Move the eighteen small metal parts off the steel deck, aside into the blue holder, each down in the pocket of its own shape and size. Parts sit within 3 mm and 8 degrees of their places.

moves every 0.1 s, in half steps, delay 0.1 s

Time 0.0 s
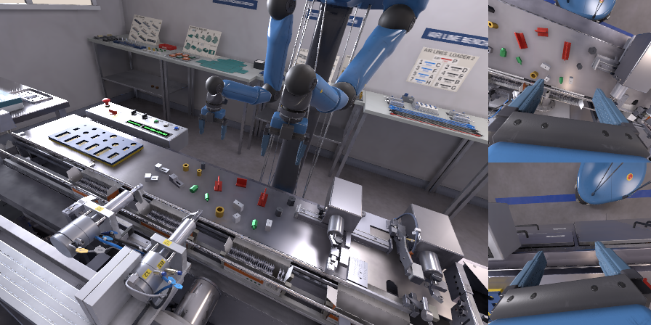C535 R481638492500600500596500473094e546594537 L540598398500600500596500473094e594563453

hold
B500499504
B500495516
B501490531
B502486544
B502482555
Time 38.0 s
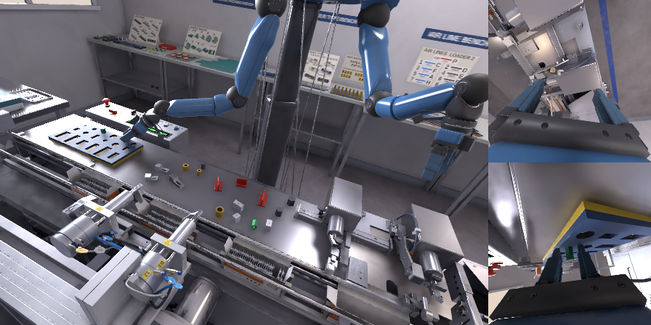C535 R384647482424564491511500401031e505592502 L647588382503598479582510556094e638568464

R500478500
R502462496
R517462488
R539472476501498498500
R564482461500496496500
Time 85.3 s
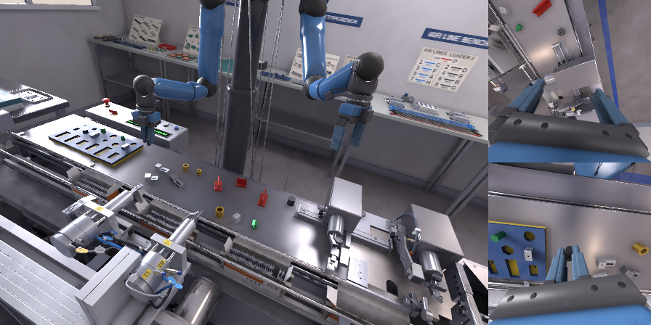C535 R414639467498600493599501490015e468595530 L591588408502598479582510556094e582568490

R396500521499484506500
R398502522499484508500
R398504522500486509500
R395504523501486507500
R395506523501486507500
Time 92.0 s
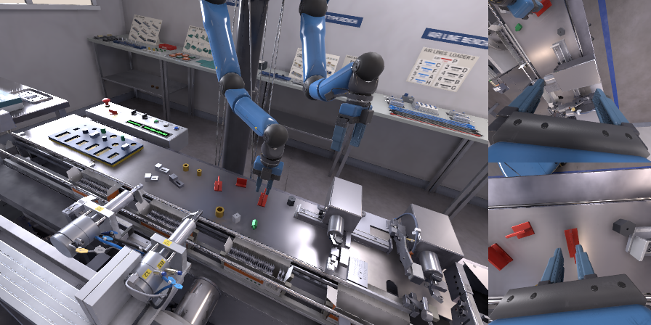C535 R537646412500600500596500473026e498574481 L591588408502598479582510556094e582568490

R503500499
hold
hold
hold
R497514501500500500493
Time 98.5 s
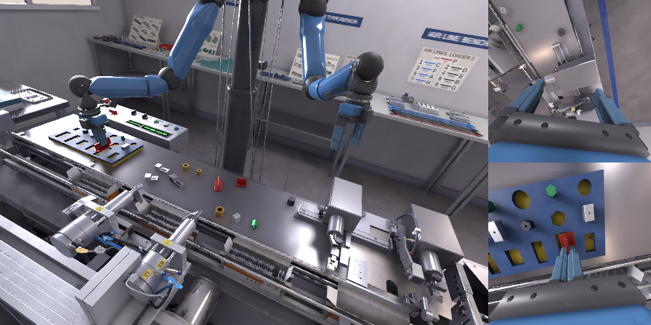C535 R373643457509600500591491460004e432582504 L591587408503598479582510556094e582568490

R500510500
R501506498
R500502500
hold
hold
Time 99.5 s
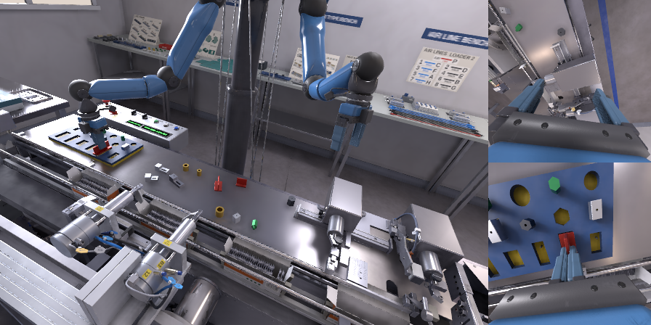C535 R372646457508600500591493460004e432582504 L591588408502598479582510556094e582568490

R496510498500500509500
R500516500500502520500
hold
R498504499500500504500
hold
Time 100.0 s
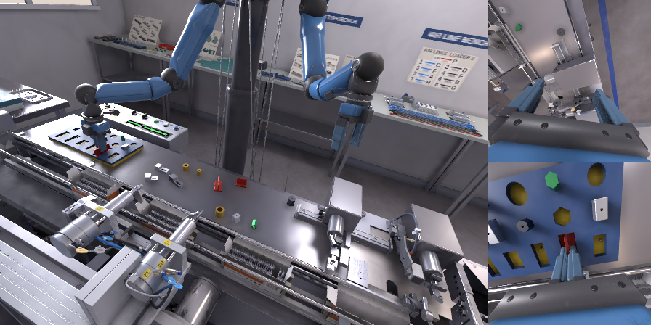C535 R372649457500600500591500459004e435584505 L591588408502598479582510556094e582568490

hold
R498500499500500500529
hold
hold
hold
hold
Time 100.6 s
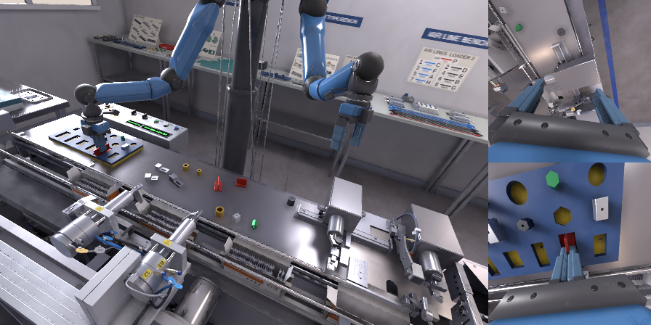C535 R372649457500600500592500460008e435584505 L591588408502598479582510556094e582568490

hold
hold
hold
R502496501
R502480501
R505464498
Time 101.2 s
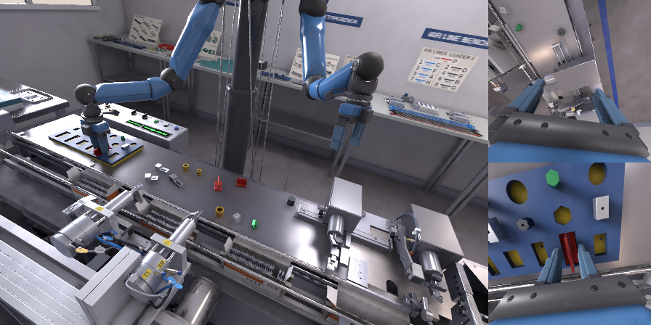C535 R372649457500600500591500460033e435584505 L591588408502598479582510556094e582568490

R525466487
R550476477499500502500
R575486466500500504500
R590496455499498506500
R598500452499496508500
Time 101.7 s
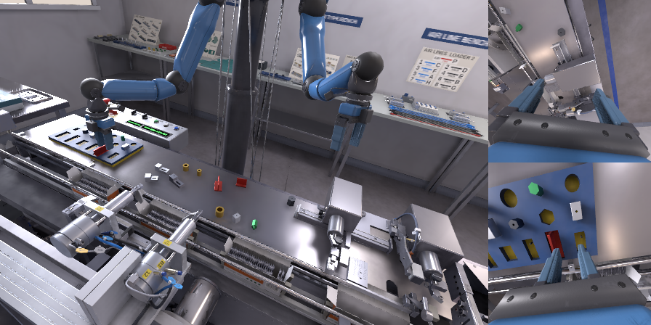C535 R382642452498600500591502460033e442586506 L591587408503598479582510556094e582568490

R600500453498496510500
R598498452496496514500
R594496452494496513500
R598496454492494512500
R601498456492494514500
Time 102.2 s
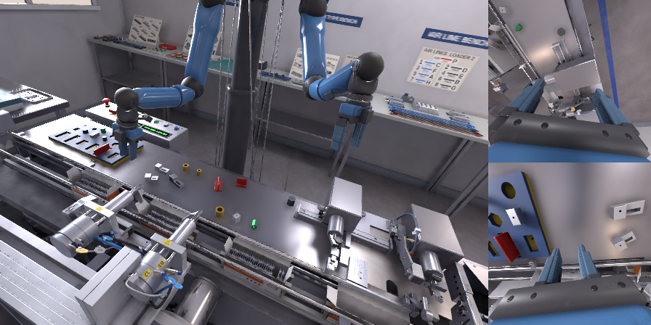C535 R409641438487599497592511463033e456591509 L591588408503598479582510556094e582568490

R601502456490494513500
R599502455489494510500
R596502453487494509500
R595500451485494509500
R598500452484494506500
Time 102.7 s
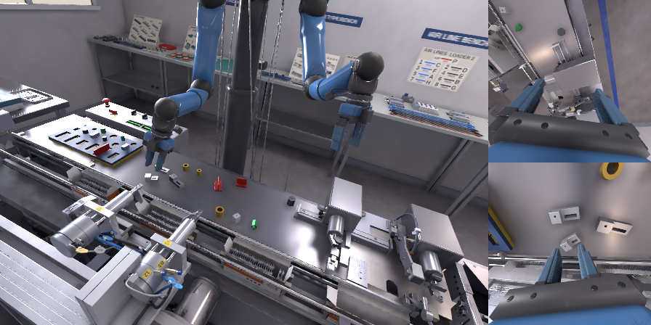C535 R436641425475596487592519466033e466592511 L591588408503598479582510556094e582568490

R599498455482492505500
R601498456482492505500
R602498454481492503500
R601500451480492500500
R601500451480492500500
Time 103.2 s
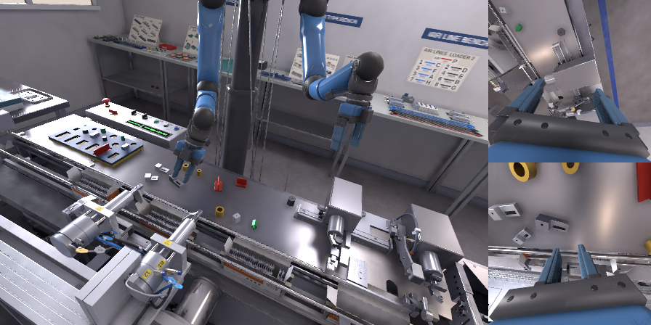C535 R464641412471591470593520469033e472592509 L591588408503598479582510556094e582568490

R601500451481492498500
R602498449479490497500
R604498450478490495500
R608498450477490492500
R606498449478490490500
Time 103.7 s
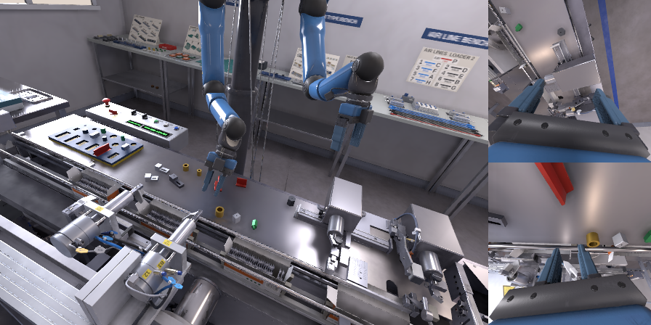C535 R492641398475584451596513474033e480589503 L591588408503598479582510556094e582568490

R602502449481488489500
R599510450485490489500
R596516453491494491500
R579522461494496495500
R556524473
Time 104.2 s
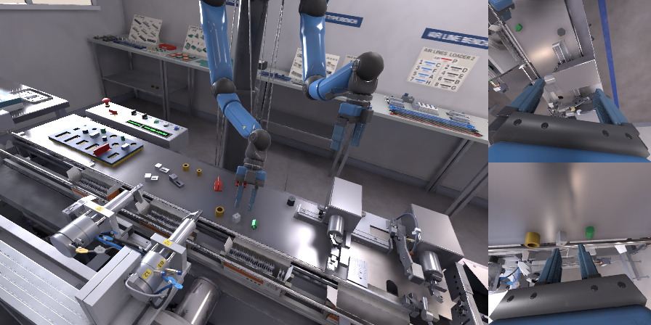C535 R520643385486576437598501480033e492582491 L591587408503598479582510556094e582568490

R530518487
R512506497
R502502501
hold
hold
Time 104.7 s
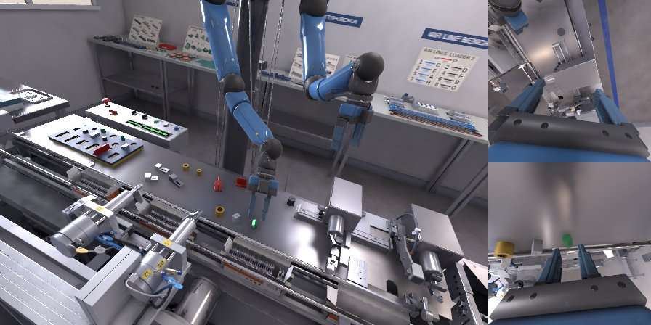C535 R529647381488575435598500481033e498576484 L591588408502598479582510556094e582568490

hold
R498514499500498500500
R497526501
R499526502
R500520500
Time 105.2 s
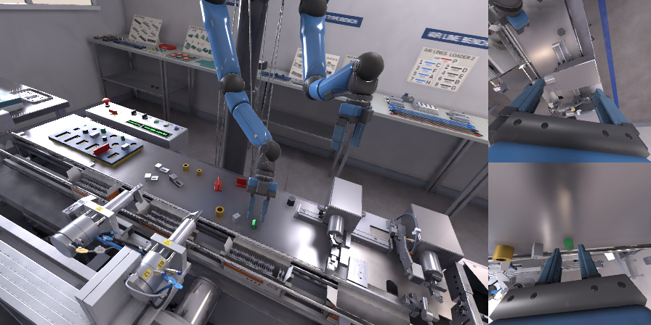C535 R529650381488575435598500482033e498575483 L591588408502598479582510556094e582568490

R500510500
hold
hold
R500500500500500500467
hold
hold
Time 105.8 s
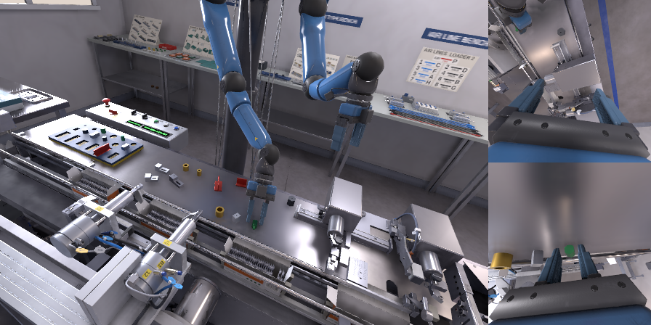C535 R529653381488575435598500482033e499573481 L591588408502598479582510556094e582568490

hold
hold
hold
R501496503
R501482503
R502468501
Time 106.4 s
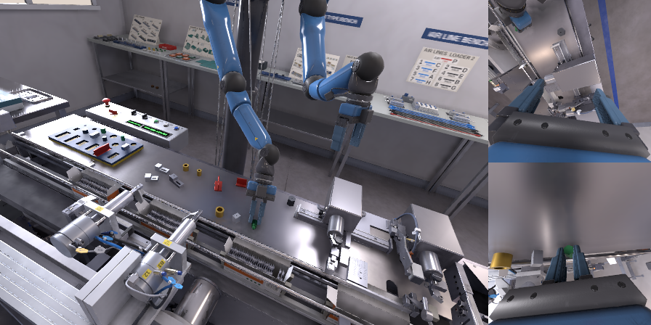C535 R529653381488575435598500482017e499573481 L591588408502598479582510556094e582568490

R500458500
R499456502
R499470502
R500484500
hold
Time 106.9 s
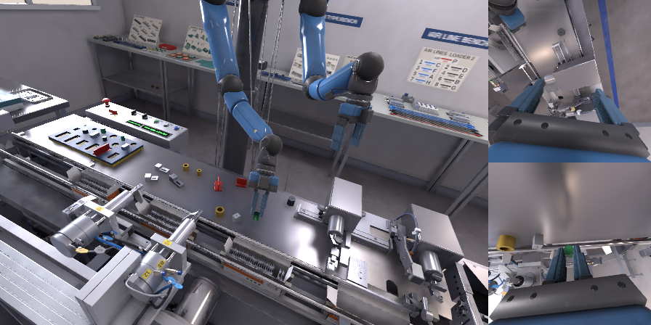C535 R529643381488575435598500482017e497577485 L591588408502598479582510556094e582568490

hold
hold
hold
R482484511
R458472525
R434470540500500504500
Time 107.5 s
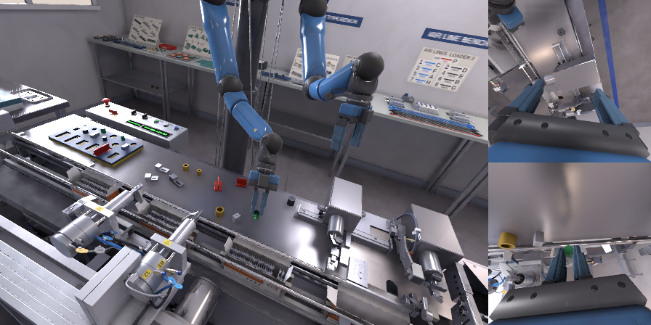C535 R527642382488575435598500482017e495579487 L591588407502598479582510556094e582568490

R415474552502500510500
R404482557504500515500
R400490560506500520500
R400498560510500526500
R400502560512500532500
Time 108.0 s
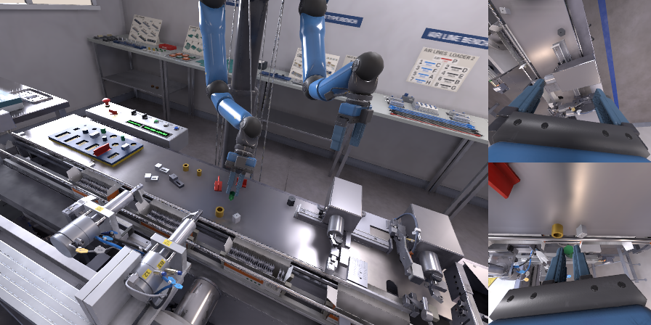C535 R505636396481576438598510483017e482590505 L591587408502598479582510556094e582568490

R399502562514500533500
R399500564517502530500
R399500562522502530500
R399502562522500530500
R398502561524500529500
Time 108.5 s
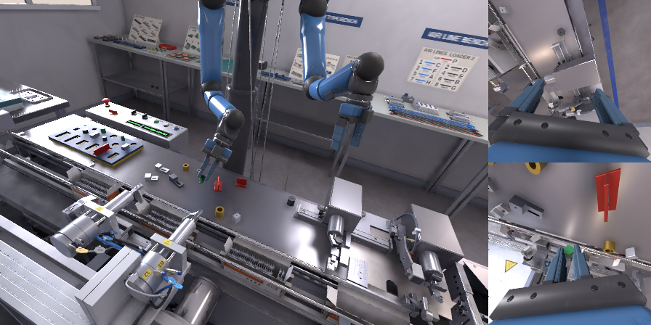C535 R478636413460577449591539488017e475594518 L591588408502598479582510556094e582568490

R397502559526500525500
R399500558527500523500
R402498561528500521500
R401496563531500518500
R405494560532500517500
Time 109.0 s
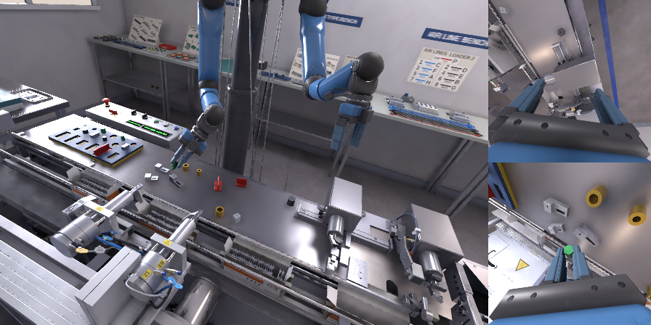C535 R451636430444576467580560501017e470595527 L591588408502598479582510556094e582568490

R405496560533500515500
R405500560534500513500
R403500559534500511500
R403498559533500509500
R402500557534500507500
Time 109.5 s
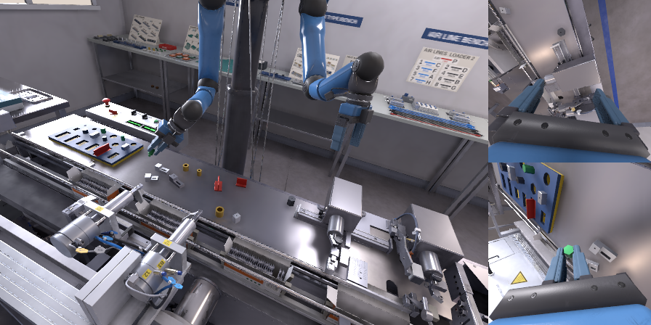C535 R424636446435575491573565521017e470595531 L591588408502598479582510556094e582568490

R401500558535500505500
R399500558535500500500
R399498558534502498500
R402498557535502496500
R405498556535500496500
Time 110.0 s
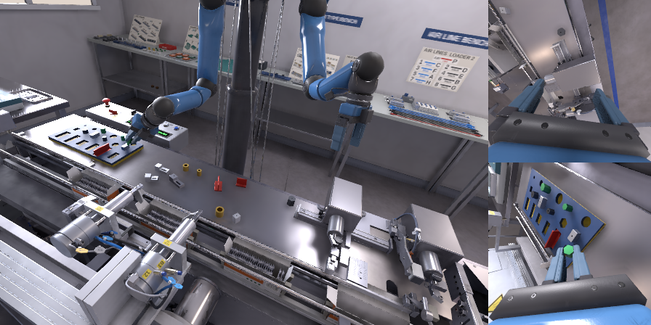C535 R398636462434574515572556541017e468595527 L591588408502598479582510556094e582568490

R406498558534500493500
R405496560534500489500
R406496558533502486500
R406498558531502485500
R406498558529500485500
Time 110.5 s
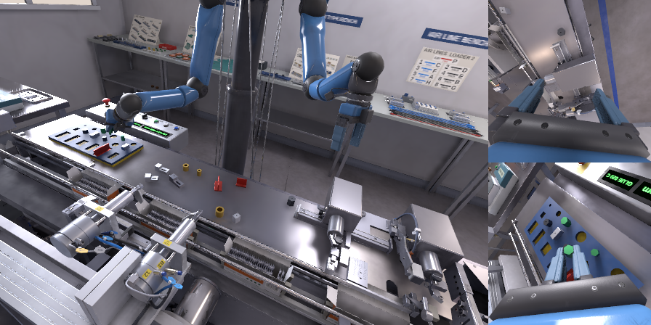C535 R372636478441571538576533555017e458593517 L591588408502598479582510556094e582568490

R406500556527500484500
R406504556524502485500
R406508556520502485500
R406512556514500489500
R410514554508500493500
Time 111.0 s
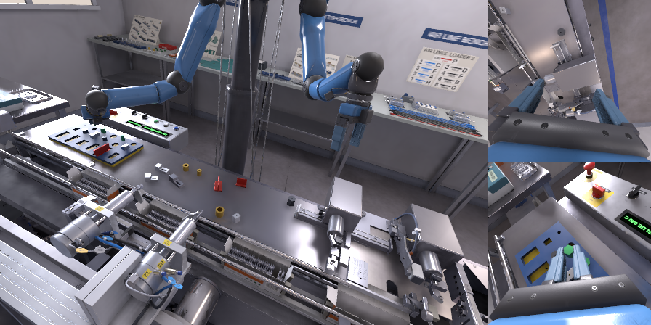C535 R347637494453568556581507559017e438586509 L591588408502598479582510556094e582568490

R428518542504500495500
R451520531
R475518517
R493512506
R500508500
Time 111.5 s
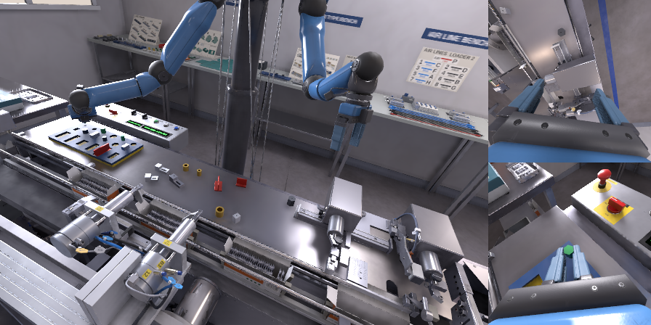C535 R330642505456568559581501559017e423578507 L591587408503598479582510556094e582568490

R500506500
R498504499
hold
R500500500
hold
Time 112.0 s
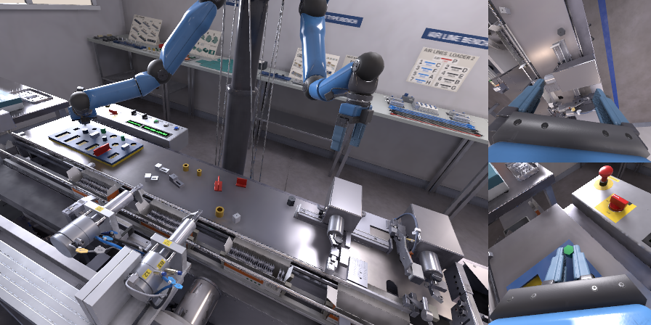C535 R330644505456568559581501559017e422577506 L591588408502598479582510556094e582568490

hold
hold
R500504500504500502500
R500508500505498502500
R498514499
R498520499
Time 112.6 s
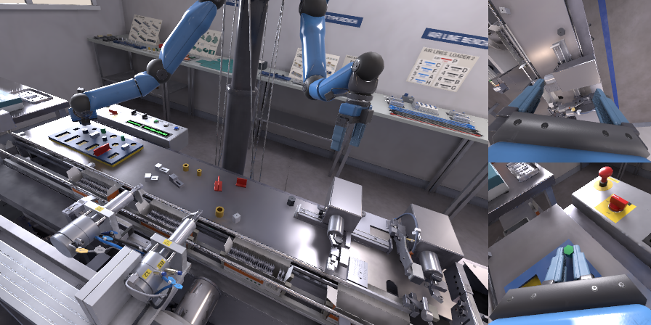C535 R330645505455566560580501560017e422577505 L591588408502598479582510556094e582568490

R500514500
hold
hold
R502502501498500499516
hold
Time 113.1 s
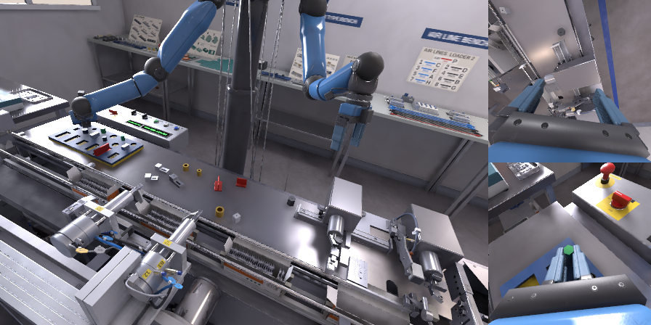C535 R330647505454566560580501560017e420575504 L591588408502598479582510556094e582568490

hold
hold
R497494501
R497478501
R503464499
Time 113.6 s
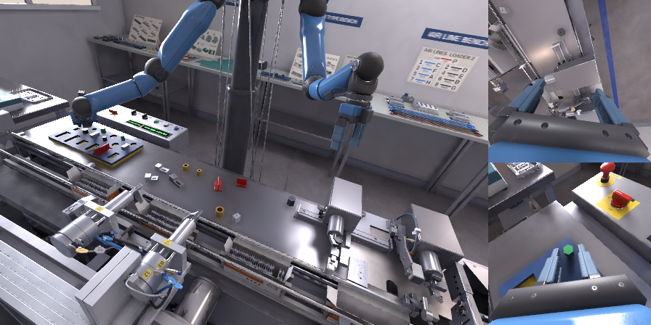C535 R330647505455566560580501560033e420575505 L591588408502598479582510556094e582568490

R516462494
R533468486
R558478474497500503500
R580488464489502504500
R596494458482502505500
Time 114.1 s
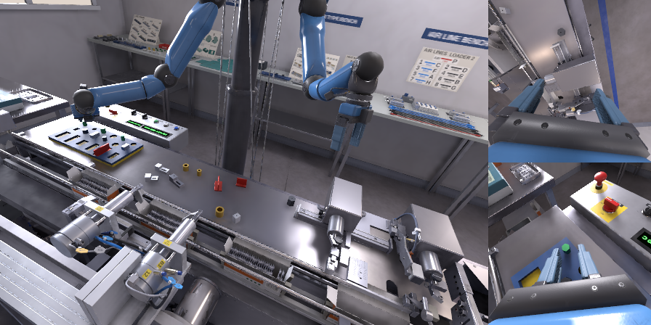C535 R337639501454567558580503560033e430582508 L591587408503598479582510556094e582568490

R601496456475502506500
R603498457469504506500
R603498457468506503500
R602500458467506500500
R600504458468508499500
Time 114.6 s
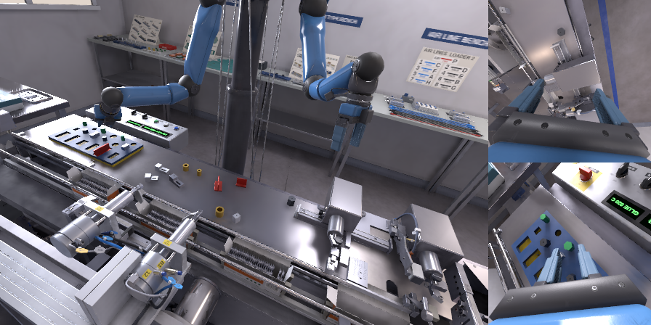C535 R364637489452577542581521555033e453592517 L591588408502598479582510556094e582568490

R603504457469510497500
R605502457468510494500
R603500457471510491500
R602500454473510488500
R605500453473512486500
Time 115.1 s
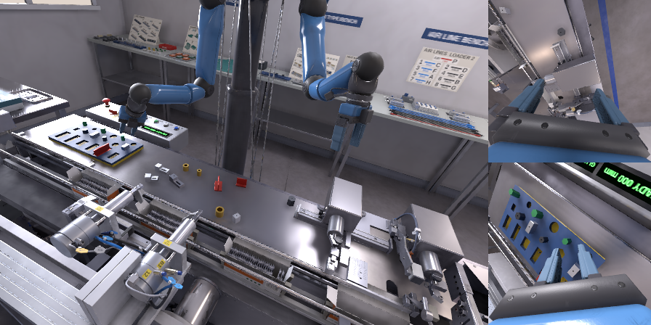C535 R392637477457588522586532540033e466595527 L591588408503598479582510556094e582568490

R606500456476514485500
R606502456479514484500
R605504453480514482500
R604506450483514479500
R604508450486514478500
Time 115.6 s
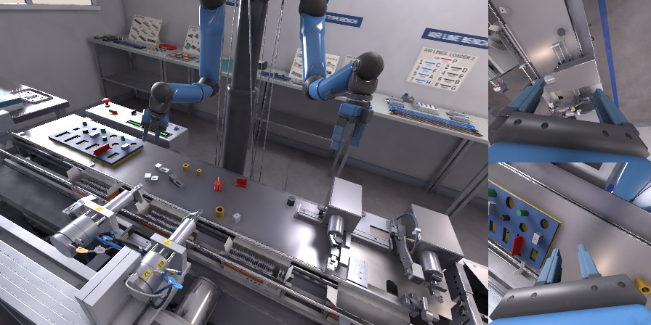C535 R421637464470595506593528523033e470595533 L591588408503598479582510556094e582568490

R604512450489516480500
R605516453492516479500
R605516453493516477500
R603516452497516477500
R600522453500514480500
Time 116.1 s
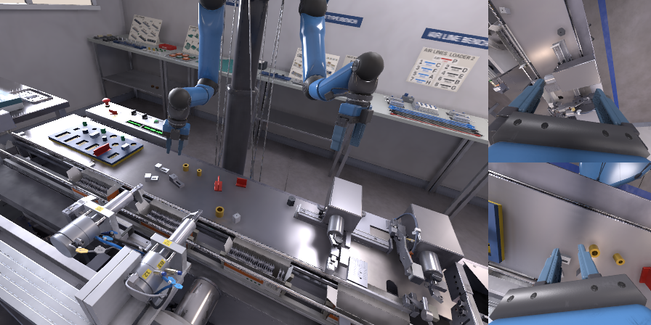C535 R449641451489599500599511507033e469595530 L591588408503598479582510556094e582568490

R594528457499510487500
R579526466500506491500
R561520473
R536512483
R517504492
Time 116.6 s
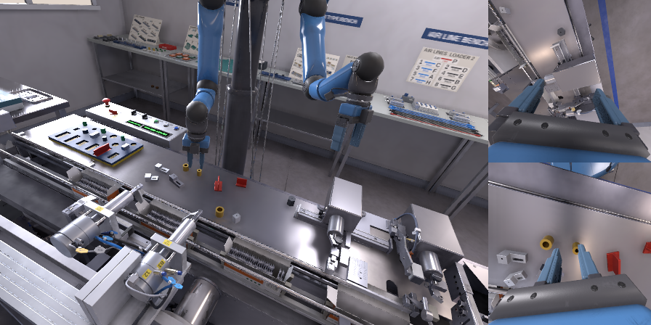C535 R472647441499600500600501500033e470594521 L591588408503598479582510556094e582568490

hold
R502500501
hold
hold
R500512500
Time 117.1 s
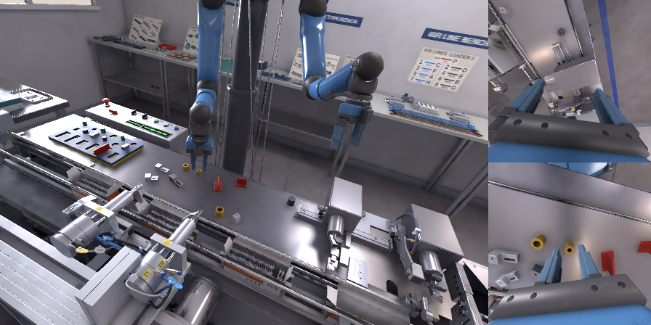C535 R474647440500600500600500499033e470594520 L591588408502598479582510556094e582568490

R499524502
R498524504
R499518502
R499510502
hold
